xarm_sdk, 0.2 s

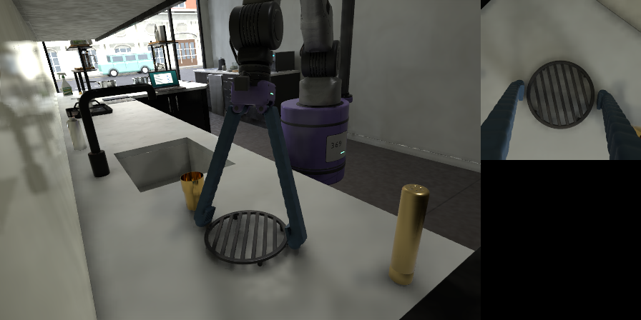R 452 -666 23, 13 -22 -97, -85 -53 0, 190. Camera 887 -930 383, -80 48 -36, 54 84 -7
arm.set_servo_cartesian([451.7, -666.5, 22.8, 179.9, -14.8, -57.9])
arm.set_gripper_position(850)

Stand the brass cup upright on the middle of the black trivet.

arm.set_servo_cartesian([451.1, -666.5, 24.0, 179.9, -14.8, -57.9])
